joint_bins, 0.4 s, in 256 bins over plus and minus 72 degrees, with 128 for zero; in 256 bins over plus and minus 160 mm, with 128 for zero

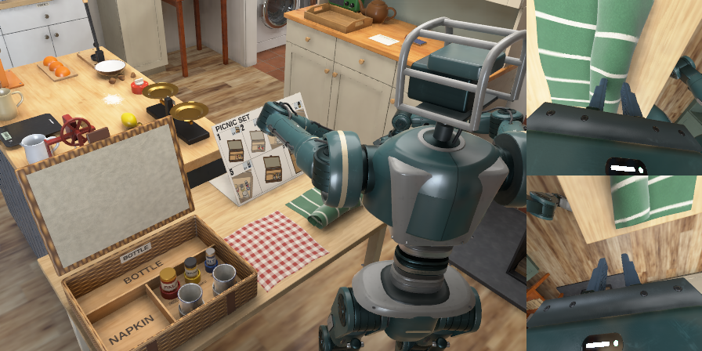R joints 81 22 -98 84 83 -77 -64, 490 -72 128, 0 1 -100, 80 60 1, 26. L joints 86 27 -118 100 80 -61 23, 416 103 72, 1 0 -100, -80 -60 0, 26. Torso joints 458. Base. Camera -849 415 1102, 80 -2 -60, -2 -100 1

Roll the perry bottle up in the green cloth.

128 128 128 127 128 128 128 61 125 132 131 111 136 129 105 60 128 128 128 128
